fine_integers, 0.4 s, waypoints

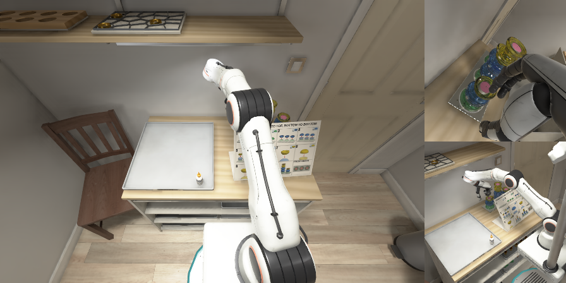R 772 16 184, -1 0 -100, 5 -100 0, 62, tips 21 25 177, 34 108 178, 9 108 178, -14 57 94, -30 55 84. Base. Head 0 50. Camera 20 157 828, 64 0 -77, 0 -100 0
77209,1562,18413,31377,847,-108,6170,2138,2515,17702,3393,10785,17838,891,10844,17781,-1383,5733,9370,-3018,5549,8431,0,0,0,-12,8808

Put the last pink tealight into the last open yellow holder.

75930,2731,18880,31094,4062,-60,8957,2138,1115,17702,3393,12185,17838,891,12244,17781,-1389,5733,9385,-2996,5552,8435,16,-2,-1,-15,8808
